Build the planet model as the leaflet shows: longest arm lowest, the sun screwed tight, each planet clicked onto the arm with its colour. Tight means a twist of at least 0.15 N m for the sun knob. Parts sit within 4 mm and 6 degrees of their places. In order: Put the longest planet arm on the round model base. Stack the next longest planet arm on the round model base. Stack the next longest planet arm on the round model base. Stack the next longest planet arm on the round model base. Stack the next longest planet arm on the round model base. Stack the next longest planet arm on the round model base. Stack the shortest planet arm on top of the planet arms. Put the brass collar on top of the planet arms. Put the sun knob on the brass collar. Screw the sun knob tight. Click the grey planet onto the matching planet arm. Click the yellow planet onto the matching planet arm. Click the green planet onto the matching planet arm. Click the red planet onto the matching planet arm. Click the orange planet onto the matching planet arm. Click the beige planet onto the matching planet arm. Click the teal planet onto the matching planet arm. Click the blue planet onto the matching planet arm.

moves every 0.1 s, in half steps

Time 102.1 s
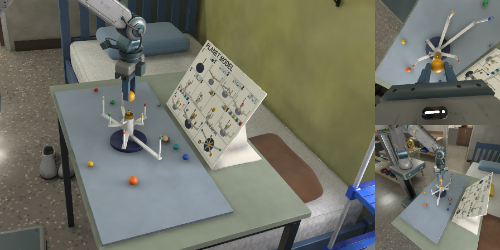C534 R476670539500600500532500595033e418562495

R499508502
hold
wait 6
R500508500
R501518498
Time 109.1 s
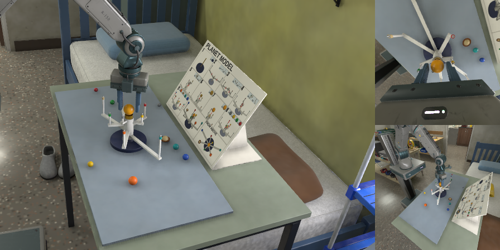C534 R476682539500600500600500503044e419563509

R500500500500378500500
R498500499500378500500
R500500500502378501500
R500502500502378501500
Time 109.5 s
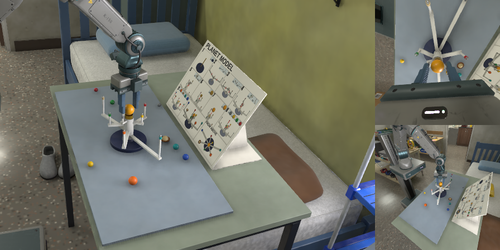C534 R476682539500600500562500578044e422566501

R500500500500378500500
R500500500500378500500
R500500500500386500500
R500500500502426501500
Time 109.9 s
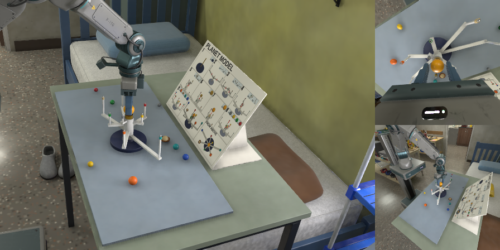C534 R476682539500600500485500599044e425569492

R500500500500478500460
R500502500500540500460
R500502500500588500460
R500504500500612500490
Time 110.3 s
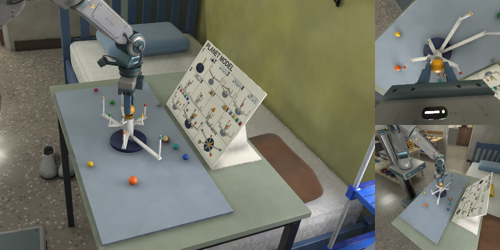C534 R476682539500600500520500598034e424568494

R500504500500618500490
R500504500500618500490
R500504500500618500500
R500504500498618499500
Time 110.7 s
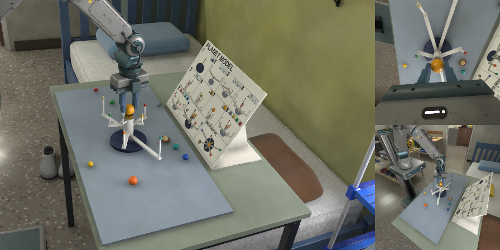C534 R476682539500600500586500552034e422565502

R500504500498618499500
R500504500498618499500
R500504500500618500500
R500504500500616500500
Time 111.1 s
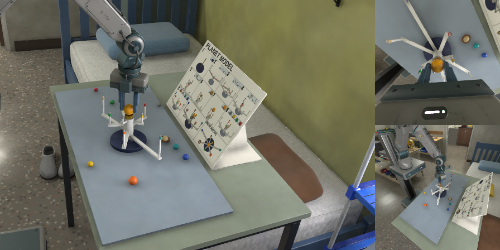C534 R476682539500600500596500472034e419563510

R500504500500616500500
R500504500498618499500
R500504500498618499500
R502504501500618500500
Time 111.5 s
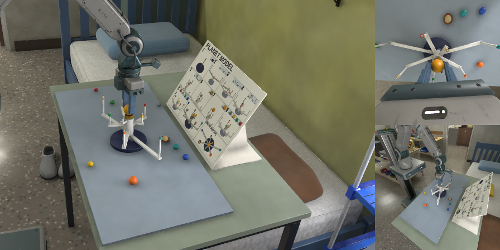C534 R476682539500600500545500411034e416563518

R502504501500618500500
R502504501498618499500
R502504501498616499500
R502504501498616499500
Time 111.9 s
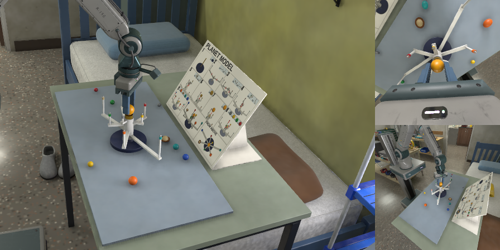C534 R476682539500600501465500406034e414563525

R502504499498618499500
R501504498498618499500
R501504498498618499500
R501504498498618499500
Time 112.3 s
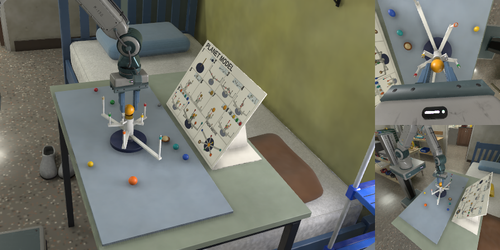C534 R476682540500600500407500463034e411564533

R501502498498618501500
R501502498499618502500
R501500498500610500500
R500500500500570500500
